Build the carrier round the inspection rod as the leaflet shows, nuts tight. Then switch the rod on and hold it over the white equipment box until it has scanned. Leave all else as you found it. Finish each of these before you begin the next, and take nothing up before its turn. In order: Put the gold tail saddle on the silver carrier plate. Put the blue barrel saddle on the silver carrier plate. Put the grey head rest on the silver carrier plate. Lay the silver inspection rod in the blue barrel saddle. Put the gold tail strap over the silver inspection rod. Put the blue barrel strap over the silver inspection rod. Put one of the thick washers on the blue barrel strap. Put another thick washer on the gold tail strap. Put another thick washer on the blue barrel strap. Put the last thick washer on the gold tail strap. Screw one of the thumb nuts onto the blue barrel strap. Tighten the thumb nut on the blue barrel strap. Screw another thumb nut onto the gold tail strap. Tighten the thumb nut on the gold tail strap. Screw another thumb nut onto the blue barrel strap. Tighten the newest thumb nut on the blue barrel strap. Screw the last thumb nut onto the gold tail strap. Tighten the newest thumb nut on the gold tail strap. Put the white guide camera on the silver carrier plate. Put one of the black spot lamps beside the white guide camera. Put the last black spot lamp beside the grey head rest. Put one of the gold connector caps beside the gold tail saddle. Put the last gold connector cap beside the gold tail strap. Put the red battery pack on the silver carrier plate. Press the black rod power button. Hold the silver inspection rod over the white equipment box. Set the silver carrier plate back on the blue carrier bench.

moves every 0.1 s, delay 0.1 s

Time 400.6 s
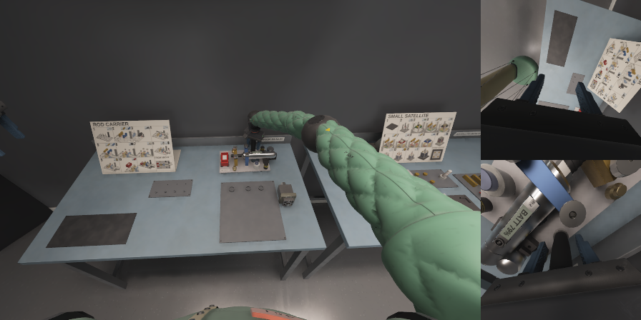C546 R520703468500600500410500544056e564591361 L342589344500600500494500600062e306556224 E500546

R501497497
R502492497
R502484496
R503472497
R502462498
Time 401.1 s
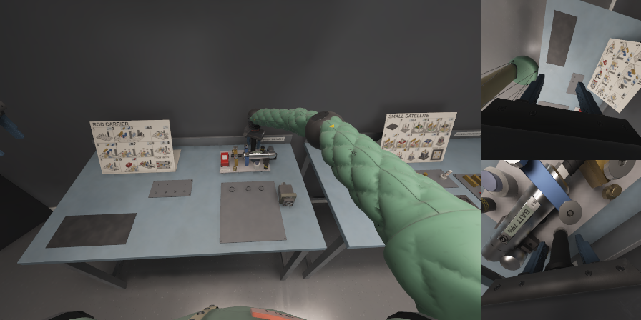C546 R521699468500600500410500544056e567589362 L343589344500600500494500600062e307556223 E500546

R501454498
R501451498e502475505
R501449496e503471505
R502449491
R505454481
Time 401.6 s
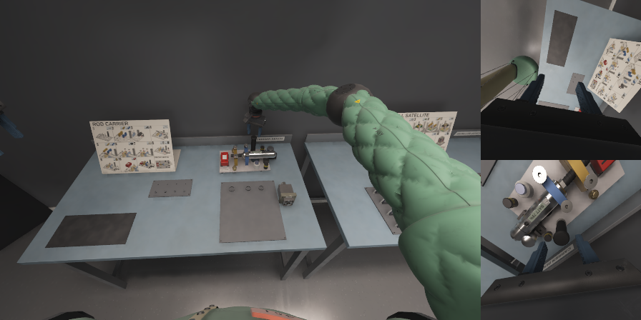C546 R520674467500600500410500544056e578569365 L342588344500600500494500600062e306556223 E500546

R508463469
R510470460
R511476456
R510482456e523478493
R510484458e520480493
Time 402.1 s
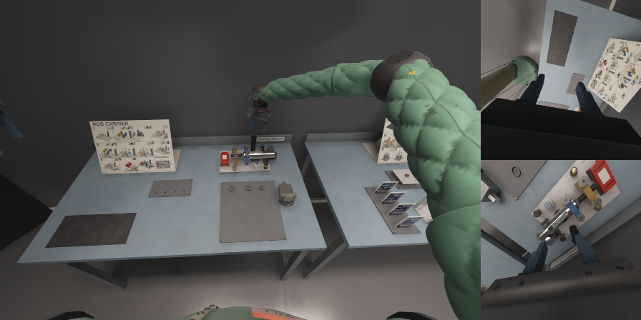C546 R524657449500600501410500544056e598549362 L342588344500600500494500600062e306556223 E500546

R507486466e515487494
R506490475e510496496
R504494485
hold
hold
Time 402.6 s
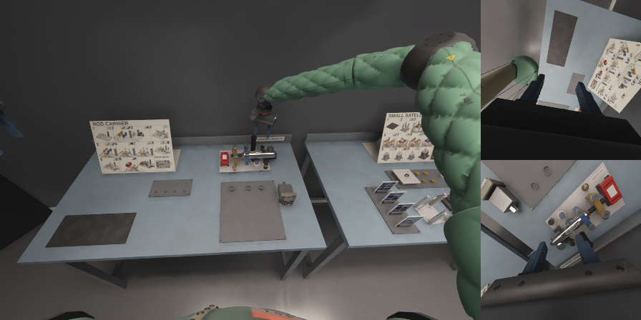C546 R527651436500600500410500544056e610539357 L342588344500600500494500600062e306556224 E500546

R501499498
hold
hold
hold
hold
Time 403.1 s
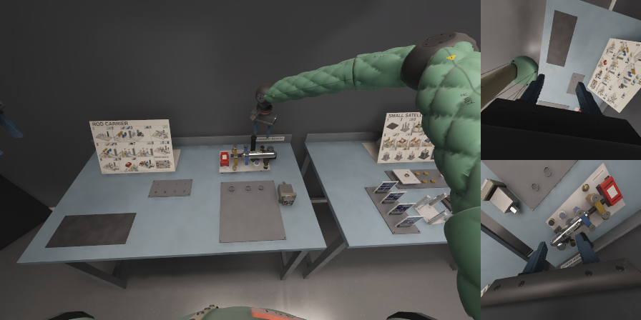C546 R527652436500600500410500544056e610539357 L342588344500600500494500600062e306556224 E500546

hold
hold
hold
hold
hold
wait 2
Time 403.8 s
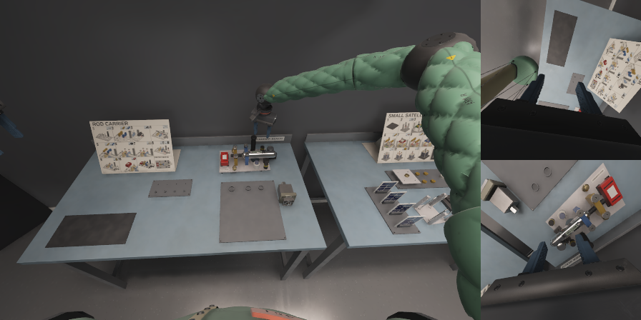C546 R527652436500600500410500544056e610539357 L342588344500600500494500600062e306556224 E500546

hold
hold
hold
hold
hold
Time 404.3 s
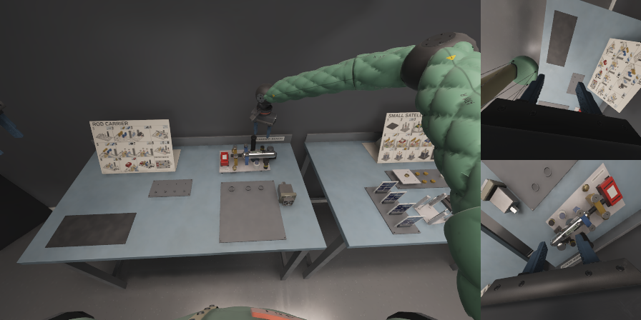C546 R527652436500600500410500544056e610539357 L342588344500600500494500600062e306556224 E500546

done
